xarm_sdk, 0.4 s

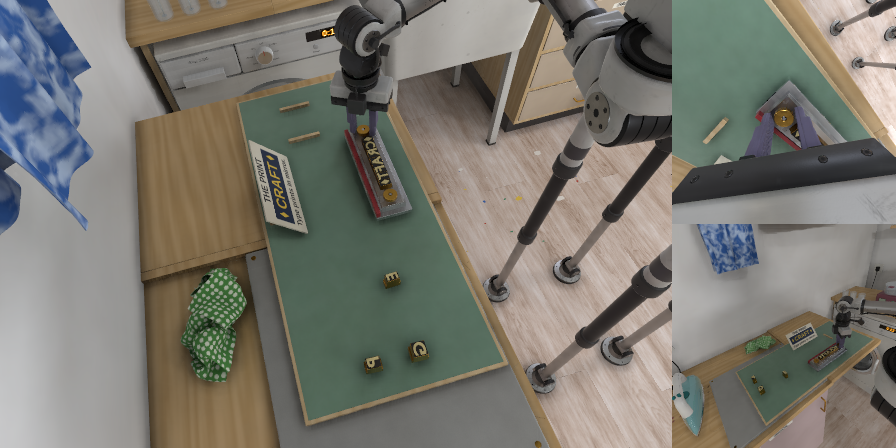R 582 -266 926, 0 0 -100, -85 52 0, 31. Base. Camera 760 387 1624, -7 -53 -84, -96 26 -8
arm.set_servo_cartesian([582.4, -266.4, 926.3, -179.9, 0.3, -121.3])
arm.set_gripper_position(237)
base.move(0.0, 0.0, 0.0)

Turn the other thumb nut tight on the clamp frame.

arm.set_servo_cartesian([581.1, -266.8, 964.5, -179.9, 0.0, -120.3])
arm.set_gripper_position(477)
